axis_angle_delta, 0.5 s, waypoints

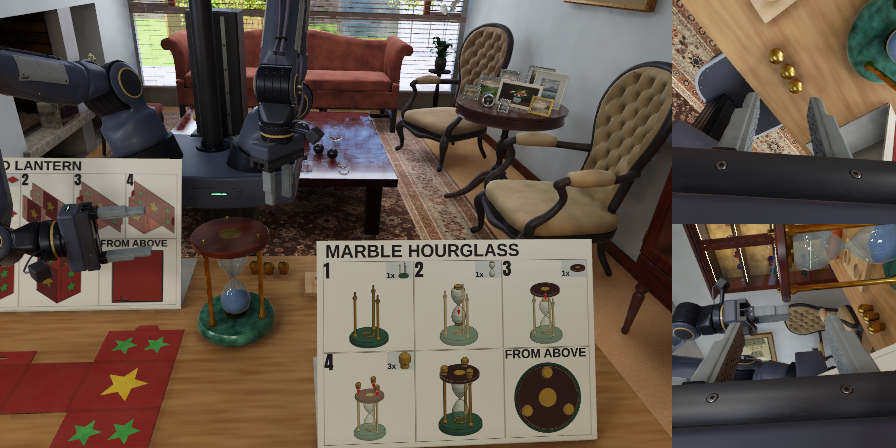R 474 -9 194, -29 96 0, 0 -1 -100, 70. L 308 214 201, -1 0 -100, 83 -56 0, 41. Base. Camera 1221 333 615, -89 0 -46, -2 100 3

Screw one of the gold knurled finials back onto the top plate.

right position: 0.0 0.0 0.0
left position: -1.4 0.6 -15.0; rotation: -0.01 -0.02 1.00 12.7; gripper: 3.8
base: 0.0 0.0 0.0
